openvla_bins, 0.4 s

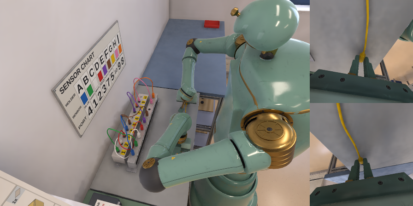R 194 -5 1115, 16 24 96, -97 -14 20, 12. L 100 265 859, -3 89 45, 97 14 -20, 14. Base. Camera 836, -5 -69 -72

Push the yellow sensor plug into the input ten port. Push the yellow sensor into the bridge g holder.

127 120 125 84 122 137 1 128 118 129 172 135 119 0 128 128 128
